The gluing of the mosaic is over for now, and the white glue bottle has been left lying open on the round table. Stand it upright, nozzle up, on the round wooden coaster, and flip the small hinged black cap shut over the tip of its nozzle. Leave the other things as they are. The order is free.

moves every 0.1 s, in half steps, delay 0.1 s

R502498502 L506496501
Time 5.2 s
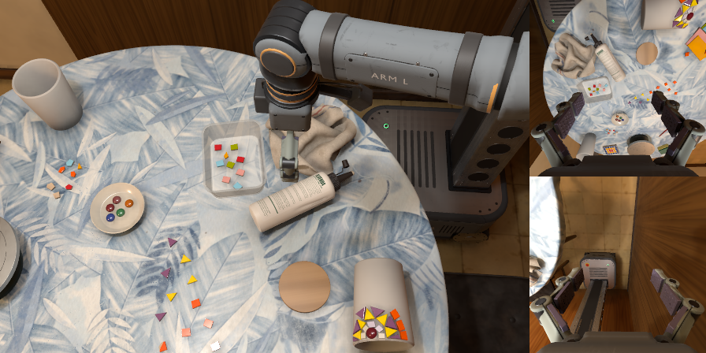C564 R486682509500600500510500599106e564646502 L501664342500600499490499401106e578592317

L507502503500498500500
L507508503500496502497
L509522506499492504500
L510538510498486509496
L513558516498480511500
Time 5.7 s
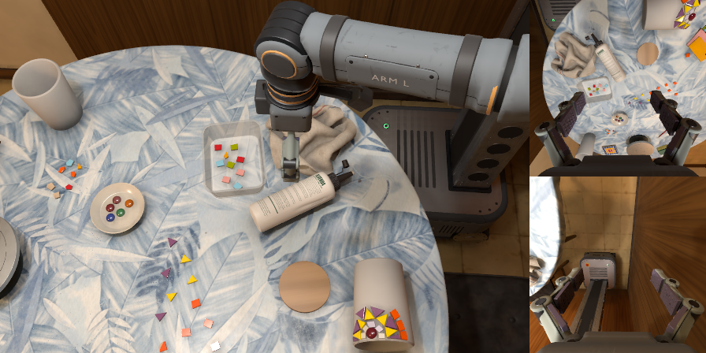C564 R486682509501600500510500599106e564646502 L502665342500600500491500400103e578593317

L514576522498474513496
L517594523497470517500
L519608527497464517497
L520614529495462519500
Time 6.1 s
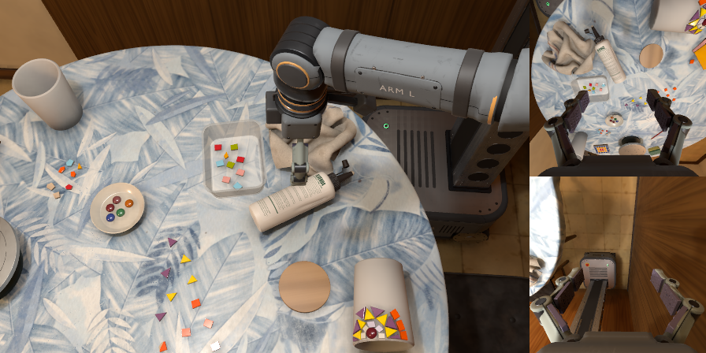C564 R486682509501600500510500599106e564646502 L503675345494600498503498400094e581601319

L522616531495460519497
L520612531495462519500
L520608529495464519500
L517596527497466519497
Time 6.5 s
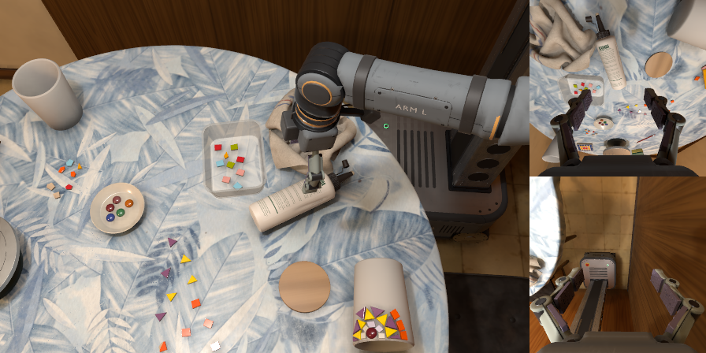C564 R486681509501600500510500599106e564646502 L506693348486599494523497403087e590621327

L516586521497470517496
L513568518498476513500
L510550512498484509500
L506530509497490507500
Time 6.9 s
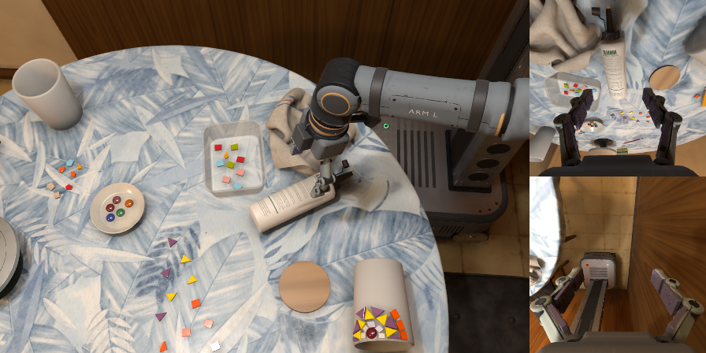C564 R486682509501600500510500599106e564646502 L508707352479597490538499408083e597635338

hold
hold
hold
L502498502500500500500
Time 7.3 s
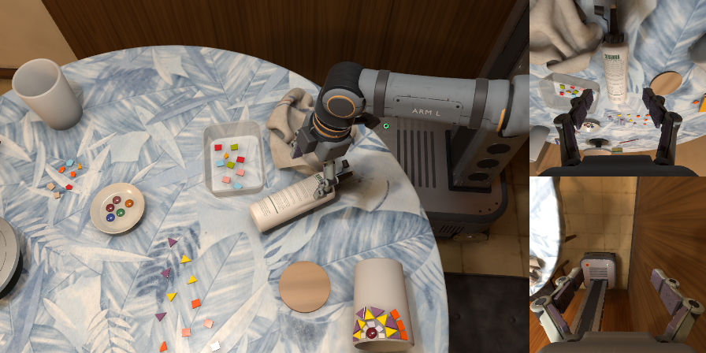C564 R486682509501600500510500599106e564646502 L508711353477597488542499409083e599638343

hold
L502498502
L502502502
L500508500
L498522500
L494540499500500500503
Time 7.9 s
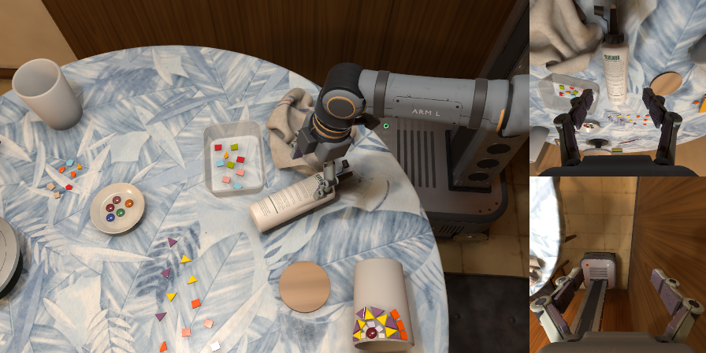C564 R486682509501600500510500599106e564646502 L508712353477597488542499409083e599639343

L492558499
L487574498
L487582498500500500494
L486588499
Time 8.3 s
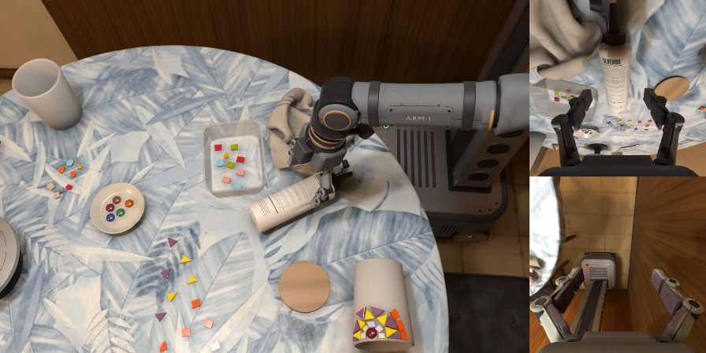C564 R486681509500600500510500599106e564646502 L506720352478597488542499409086e598643349

L487584498
L492578499
L494564499
L496548499
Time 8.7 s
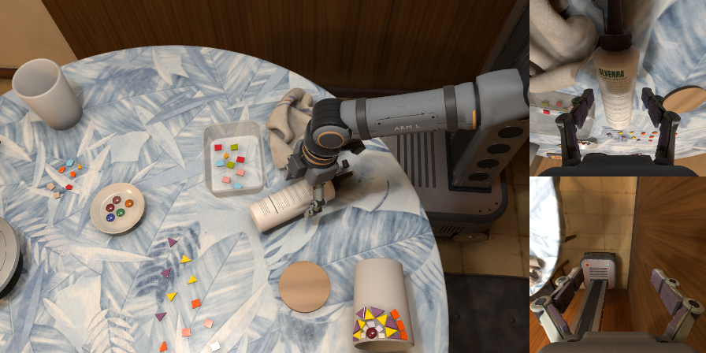C564 R486682509500600500510500599106e564646502 L504733352478597489543499409080e593648357

L496530499
hold
hold
L502500500500500502474
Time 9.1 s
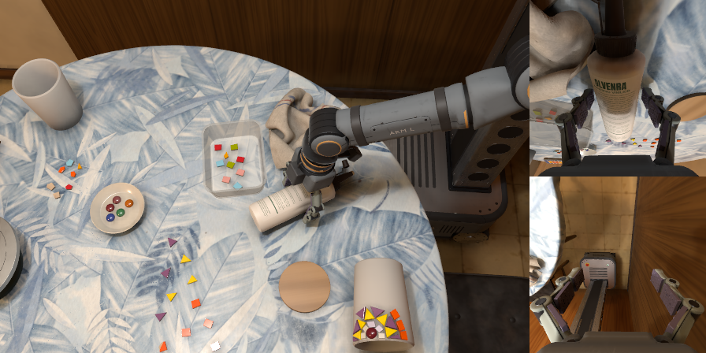C564 R486682509501600500510500599106e564646502 L503739352478597488542499409080e591650360

hold
hold
hold
hold
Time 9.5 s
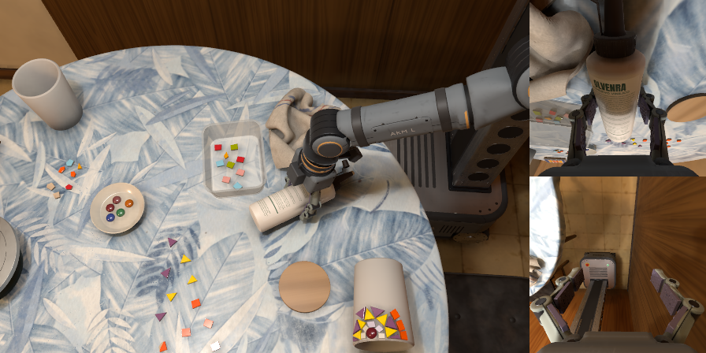C564 R486682509501600500510500599106e564646502 L503739351477597489543499409060e591650360

hold
L500496502500500500492
hold
hold
hold
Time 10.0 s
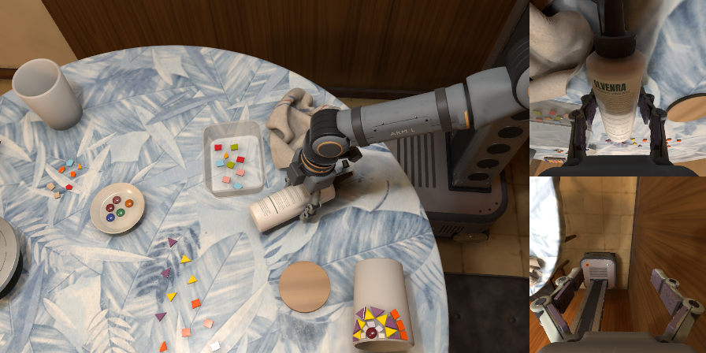C564 R486682509501600500510500599106e564646502 L503739351477597489543499410059e591650360

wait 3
L502496502
L504494501
hold
hold
L502494502
hold
hold
L502478502
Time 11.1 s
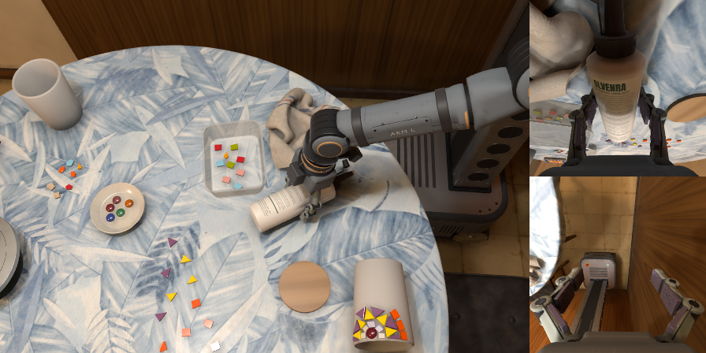C564 R486682509501600500510500599106e564646502 L503739351477597489543500409059e591650360

L504462501
L504448499
L504444499
L506440497
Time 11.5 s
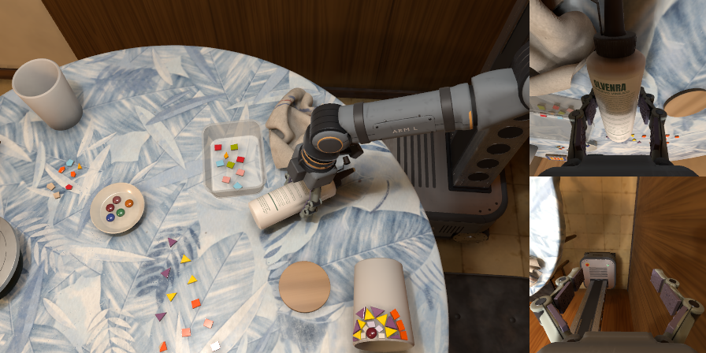C564 R486682509501600500510500599106e564646502 L504734351477597489543499410059e592649358

L506438497498500500500
L505438493498502498500
L504440491495506495500
L504442489492510491500
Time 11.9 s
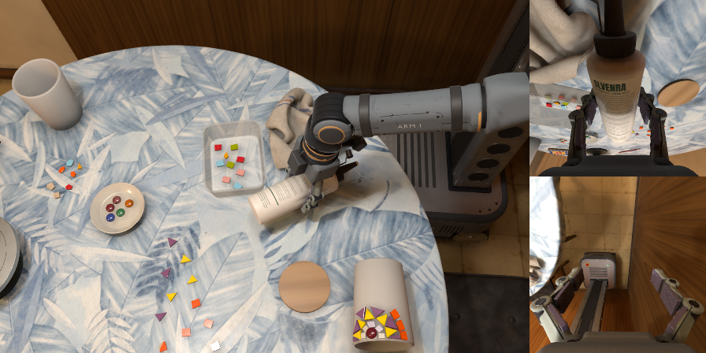C564 R486682509501600500510500599106e564646502 L504726351477597488542499409059e595646353

L504442487488514490500
L506446487483520487500
L505446483481524483500
L507448482476530480500
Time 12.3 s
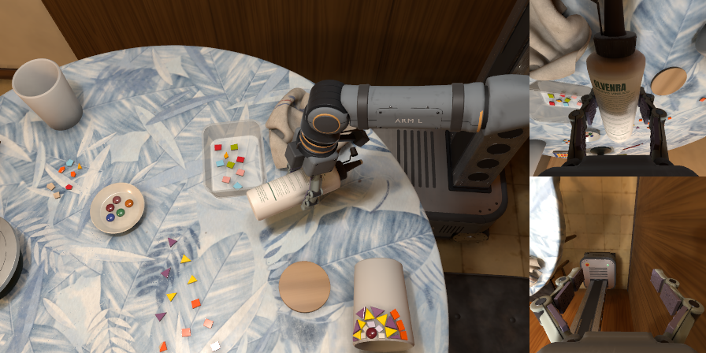C564 R486682509501600500510500599106e564646502 L504718349482597484535491407059e594644349

L505448481473534476500
L504450479471536475500
L502452477471538475500
L502456477469538473500
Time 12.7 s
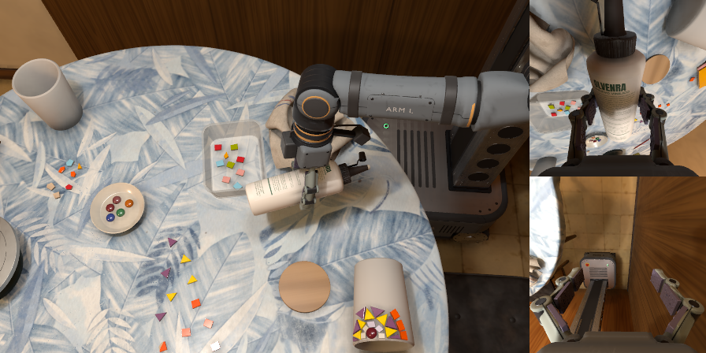C564 R486682509501600500510500599106e564646502 L505711345490596474517476404059e592644349

L502458475469538473500
L503462475469538473500
L503462473471538475500
L503464471471538475500
